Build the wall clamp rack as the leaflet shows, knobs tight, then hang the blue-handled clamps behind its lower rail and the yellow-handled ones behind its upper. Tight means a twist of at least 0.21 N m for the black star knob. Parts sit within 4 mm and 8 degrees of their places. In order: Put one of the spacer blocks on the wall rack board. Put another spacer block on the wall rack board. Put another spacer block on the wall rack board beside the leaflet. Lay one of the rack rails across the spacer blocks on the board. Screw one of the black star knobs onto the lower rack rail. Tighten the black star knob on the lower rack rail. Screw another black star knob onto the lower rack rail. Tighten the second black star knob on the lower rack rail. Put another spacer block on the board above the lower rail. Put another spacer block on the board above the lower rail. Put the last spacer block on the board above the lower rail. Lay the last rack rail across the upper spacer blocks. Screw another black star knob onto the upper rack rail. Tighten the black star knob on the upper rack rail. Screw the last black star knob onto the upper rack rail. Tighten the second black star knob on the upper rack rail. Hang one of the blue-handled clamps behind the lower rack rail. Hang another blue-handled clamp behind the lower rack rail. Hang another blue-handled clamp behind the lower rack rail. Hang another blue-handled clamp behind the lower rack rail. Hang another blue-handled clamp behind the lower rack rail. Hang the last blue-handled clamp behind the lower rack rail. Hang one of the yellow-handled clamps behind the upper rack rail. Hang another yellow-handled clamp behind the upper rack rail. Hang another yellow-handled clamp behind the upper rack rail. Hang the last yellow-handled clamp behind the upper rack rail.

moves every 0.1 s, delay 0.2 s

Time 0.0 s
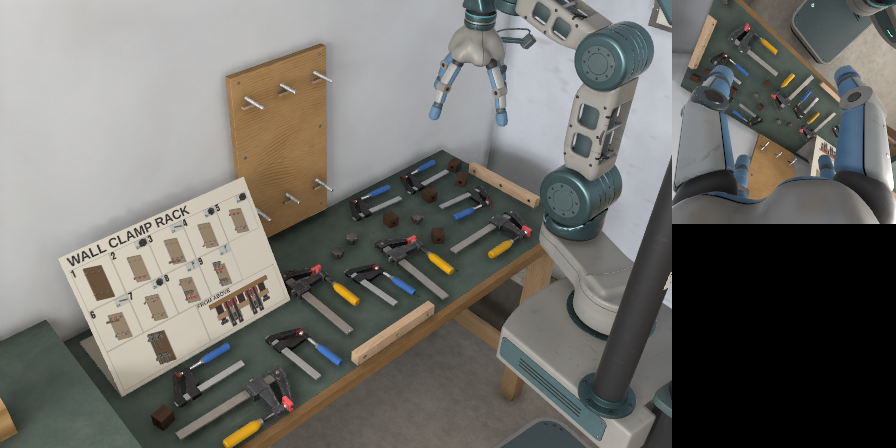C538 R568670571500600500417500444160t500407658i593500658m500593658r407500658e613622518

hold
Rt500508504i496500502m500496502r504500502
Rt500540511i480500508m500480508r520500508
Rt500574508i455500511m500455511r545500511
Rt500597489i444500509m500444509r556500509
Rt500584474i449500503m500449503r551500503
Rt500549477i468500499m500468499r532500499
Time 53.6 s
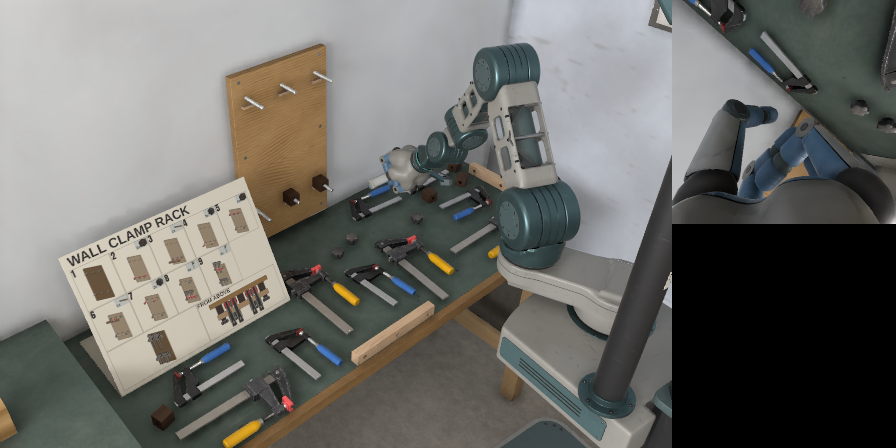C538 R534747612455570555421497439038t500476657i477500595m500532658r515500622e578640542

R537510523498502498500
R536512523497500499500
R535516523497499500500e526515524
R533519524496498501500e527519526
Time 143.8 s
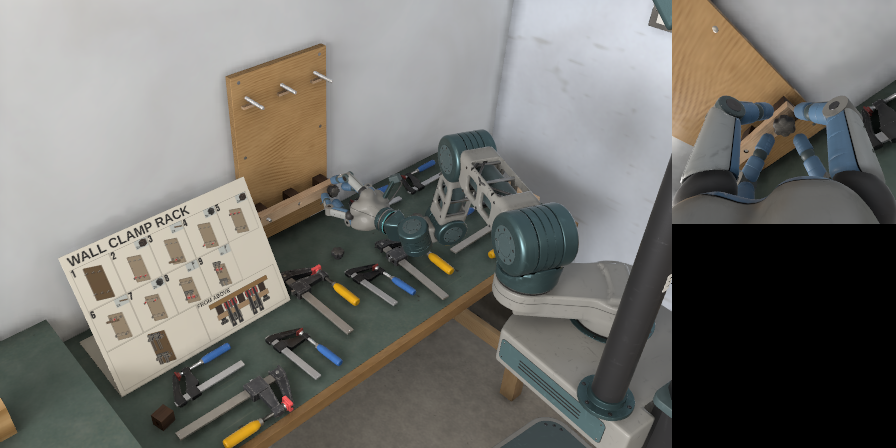C538 R502750601434507575506600496046t500468657i532500657m500533657r467500658e567686542

R505502487495498483500
R501500488494497482500
R501500489494497482500
R501500490495497482500
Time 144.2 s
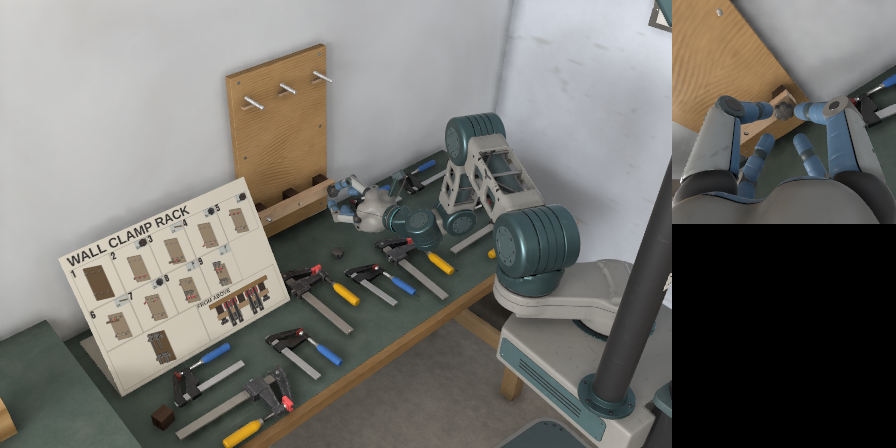C538 R505750594435525572526596491047t500467657i532500657m500533657r467500658e564668542

R500499490495498482500
R500499492494498482500
R501500493494496482500
R500501494495494483500
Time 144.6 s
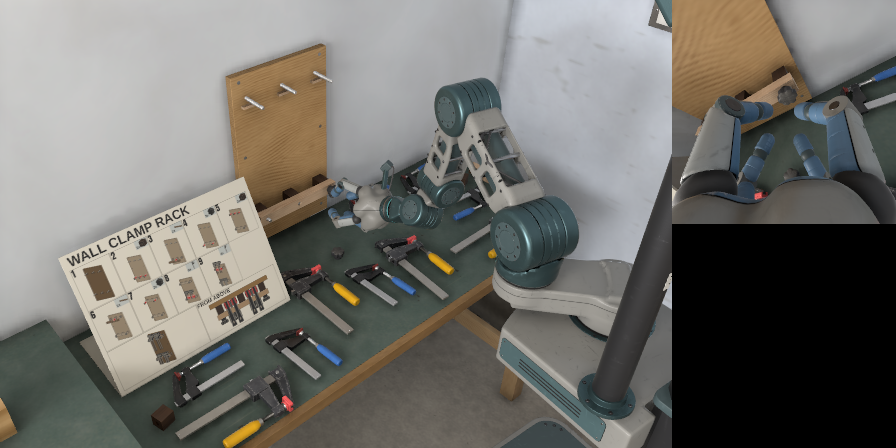C538 R504750590440546566550586486047t500467657i532500657m500533657r467500658e558651531

R499501493495492484500
R498502493495491485500
R499503494495491485500
R498504494494491485500
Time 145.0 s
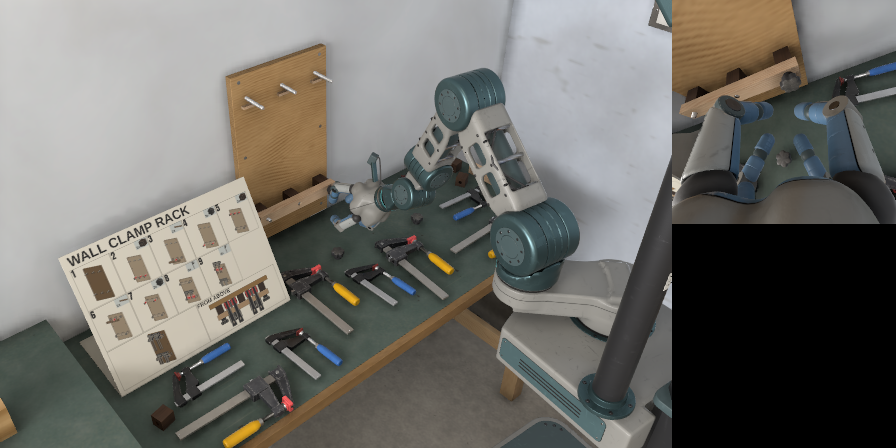C538 R504751587447564556570570486047t500467657i532500657m500533657r467500658e558645525

R497504494494490485500
R497505494495490485500
R498505494495490485500
R497506494495491485500
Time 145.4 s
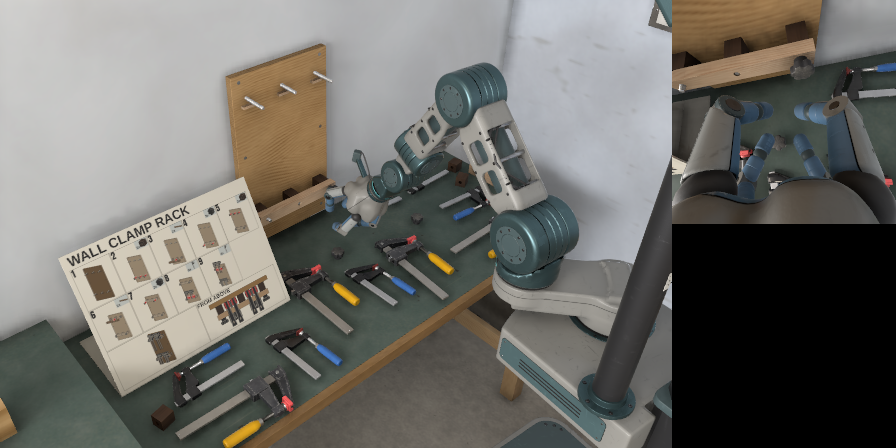C538 R504754584456579543585552492047t500467657i532500657m500533657r467500658e557643523

R497506495495491486500
R497507495494490486500
R498507496494490485500
R497507496495490486500
